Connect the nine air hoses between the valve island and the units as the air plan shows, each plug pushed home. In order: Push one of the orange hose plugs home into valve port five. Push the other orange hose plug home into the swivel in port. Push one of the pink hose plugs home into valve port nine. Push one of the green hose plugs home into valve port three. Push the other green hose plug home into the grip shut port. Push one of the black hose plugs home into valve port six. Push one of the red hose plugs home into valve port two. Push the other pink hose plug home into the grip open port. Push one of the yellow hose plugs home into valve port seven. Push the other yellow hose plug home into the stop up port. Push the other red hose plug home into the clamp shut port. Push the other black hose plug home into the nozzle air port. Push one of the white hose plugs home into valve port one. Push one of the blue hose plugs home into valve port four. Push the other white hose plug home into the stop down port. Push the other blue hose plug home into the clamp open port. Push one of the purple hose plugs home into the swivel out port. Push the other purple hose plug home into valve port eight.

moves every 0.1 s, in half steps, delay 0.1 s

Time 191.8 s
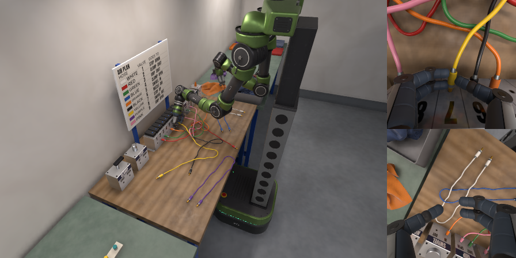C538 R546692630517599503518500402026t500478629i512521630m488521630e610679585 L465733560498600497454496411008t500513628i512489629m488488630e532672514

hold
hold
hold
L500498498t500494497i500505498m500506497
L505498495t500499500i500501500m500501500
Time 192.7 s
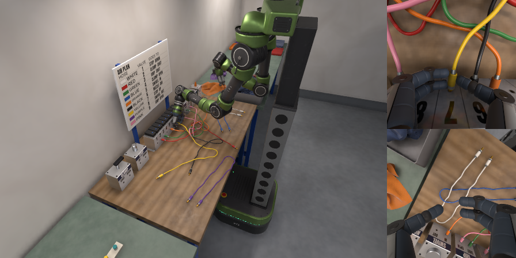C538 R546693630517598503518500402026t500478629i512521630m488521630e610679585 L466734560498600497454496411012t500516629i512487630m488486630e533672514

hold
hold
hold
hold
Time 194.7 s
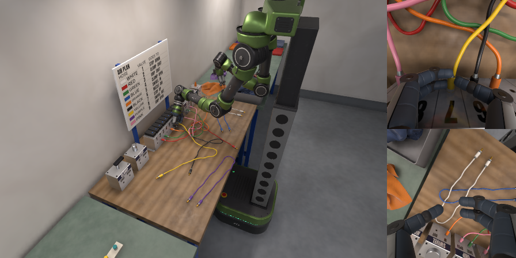C538 R547692629517599503518500402026t500478629i512521630m488521630e610679585 L465733560499600496454496411004t500512626i512495630m488488631e531672515

L502496498
hold
hold
hold
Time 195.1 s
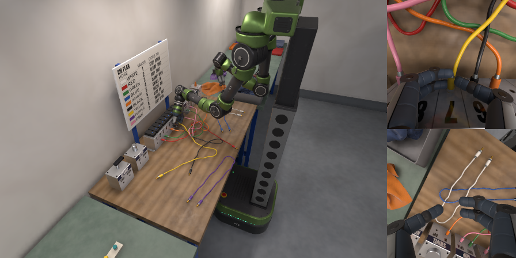C538 R546692630517598503518500402026t500478629i512521630m488521630e610679585 L465733560498600497454496411004t500512626i512495630m488488631e532672514

hold
L502498498
hold
hold
hold
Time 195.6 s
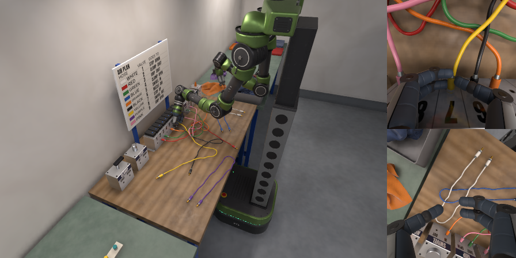C538 R546692630517599503518500402026t500478629i512521630m488521630e610679585 L465733560498600497454496411004t500512626i512495630m488488631e532672514

Lt500489494i500509494
Lt500492496i500505496m500509494
Lt500501500i500495499m500500497
Lt500508503i500490500m500492499
Lt500510503i500489500m500491499
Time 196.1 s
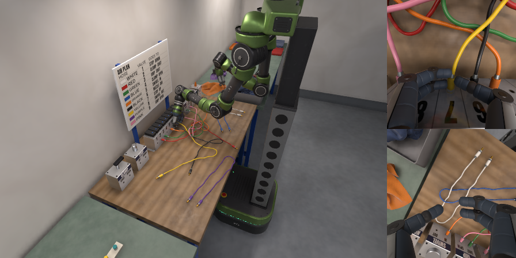C538 R546692630517599503518500402026t500478629i512521630m488521630e610679585 L465733560498600497454496411007t500513627i512491630m488487631e532672514

Lt500510503i500487500m500491500
Lt500505501i500492500m500496500
Li500496500
hold
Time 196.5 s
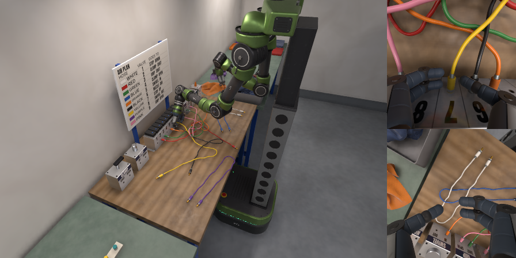C538 R546692630517599503518500402026t500478629i512521630m488521630e610679585 L465733560498600497454496411026t500522629i512479630m488478630e533672514

L502486498
L502468498502500502500m500500501
L500448482504496501500
L499438458504490501500t500499500
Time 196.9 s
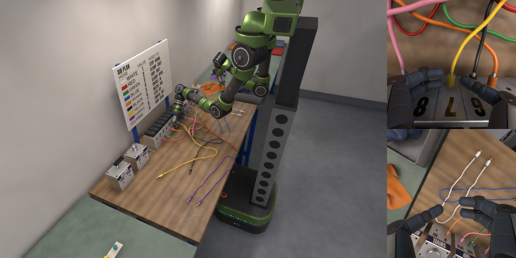C538 R546692630517598503518500402026t500478629i512521630m488521630e610679585 L465731560498600497455496411027t500523629i512479630m488478630e533673514

L492446414504480501500
L485464375504470503500
L479484345504464503500
L477494330504458503500
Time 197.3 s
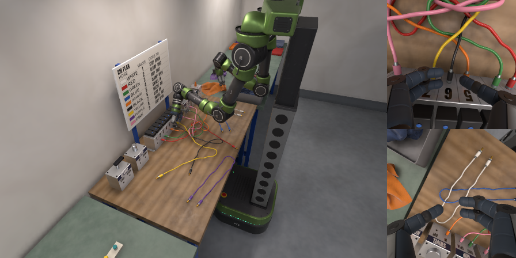C538 R546692630517599503518500402026t500478629i512521630m488521630e610679585 L463723546497600500465499406026t500522629i512479630m488478631e535675507

L475498326506454503500
L474498324507450505500
L472498322505448505500
L472498322502448504500
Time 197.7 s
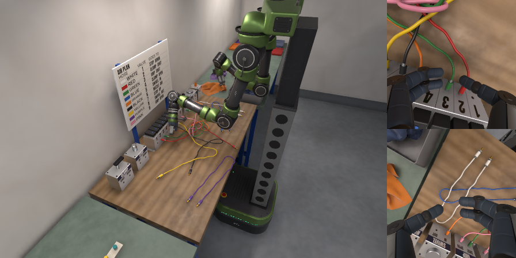C538 R546692629517599503518500402026t500478629i512521630m488521630e610679585 L459723519495600503489502401026t500522629i512479630m488478631e540677497

L474500320502446502500
L474500320502444502500
L474500322500444502500
L472498324500444504500
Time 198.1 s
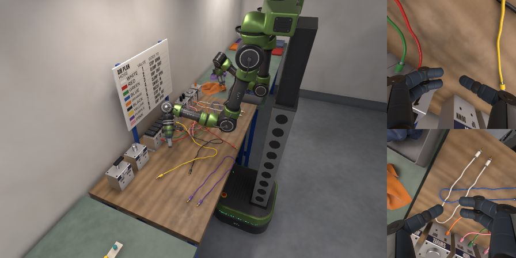C538 R546692629517599503518500402026t500478629i512521630m488521630e610679585 L455723491493600503519505402026t500522629i512479630m488478631e540678491

L473500328498446502500
L474504336498446500500
L479518365498452496500
L486536401501460492500
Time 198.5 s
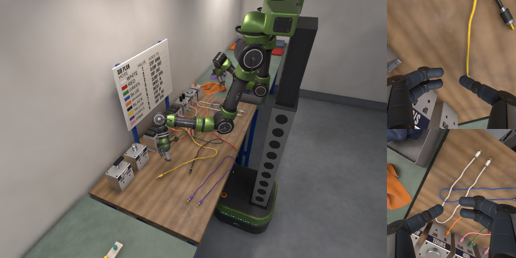C538 R546692629517599503518500402026t500478629i512521630m488521630e610679585 L450723464491600501547505412026t500522629i512479630m488478631e533677486

L493546442501470488500
L499544472501478488500
L501530490499488490500
L502516498
